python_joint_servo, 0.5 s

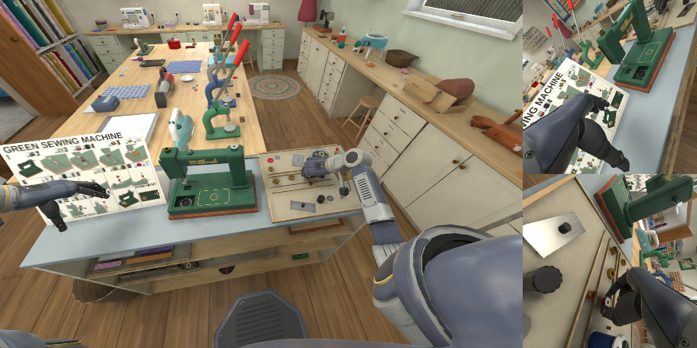R joints 62 38 -54 79 64 -72 -92, 551 -319 28, 43 -14 -89, 31 95 0, 6, tips 15 32 125, 16 62 126, 6 44 70, -10 40 62, -21 40 56. L joints 79 60 -53 84 81 -93 -45, 448 435 174, 0 0 -100, -79 62 0, 96, tips 15 12 123, 21 -106 124, 4 -106 125, -13 -107 122, -28 -104 102. Torso joints 648. Base. Head -11 50. Camera 109 -15 625, 63 -13 -76, -20 -98 0
right.servo_j([1.083, 0.661, -0.943, 1.372, 1.122, -1.252, -1.599])
right.gripper.move(0.006)
right.move_thumb(0.015, 0.032, 0.125)
right.move_index(0.016, 0.062, 0.126)
right.move_middle(0.006, 0.044, 0.070)
right.move_ring(-0.010, 0.040, 0.062)
right.move_little(-0.021, 0.040, 0.056)
left.servo_j([1.387, 1.055, -0.924, 1.470, 1.411, -1.626, -0.787])
left.gripper.move(0.096)
left.move_thumb(0.015, 0.012, 0.123)
left.move_index(0.021, -0.106, 0.124)
left.move_middle(0.004, -0.106, 0.125)
left.move_ring(-0.013, -0.107, 0.122)
left.move_little(-0.028, -0.104, 0.102)
torso.move(0.648)
base.move(0.000, 0.000, 0.000)
head.move(-0.200, 0.869)

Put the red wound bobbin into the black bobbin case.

right.servo_j([1.099, 0.692, -0.961, 1.423, 1.137, -1.278, -1.542])
right.gripper.move(0.000)
right.move_thumb(0.015, 0.037, 0.124)
right.move_index(0.016, 0.057, 0.125)
right.move_middle(0.006, 0.044, 0.069)
right.move_ring(-0.010, 0.041, 0.061)
right.move_little(-0.021, 0.040, 0.055)
left.servo_j([1.386, 1.056, -0.924, 1.470, 1.412, -1.627, -0.786])
